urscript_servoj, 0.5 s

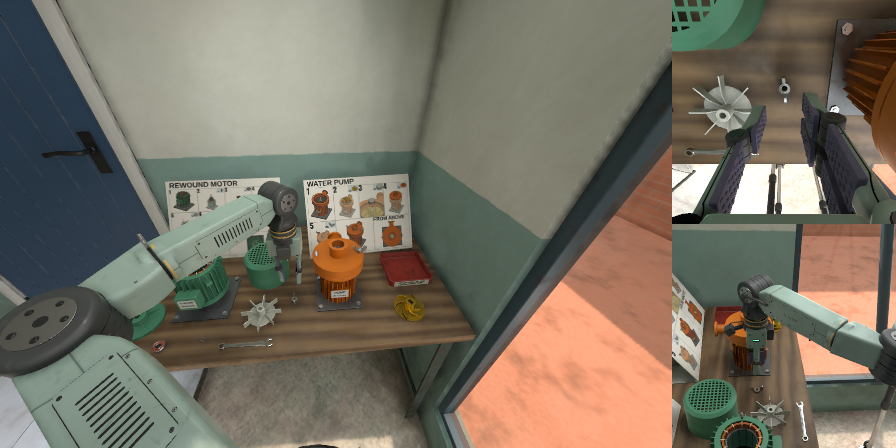R joints -57 99 83 104 79 94 -44, 714 31 119, 0 0 -100, -9 -100 0, 34. Torso joints 611. Base. Camera 243 -16 599, 82 -15 -56, -18 -98 0
servoj([-0.9885, 1.7350, 1.4527, 1.8198, 1.3846, 1.6427, -0.7605])
rq_move(183)
set_torso([0.611])
set_base([0.000, 0.000, 0.0000])

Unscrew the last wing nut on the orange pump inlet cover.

servoj([-0.8511, 1.8647, 1.3096, 1.6966, 1.2396, 1.7830, -0.1290])
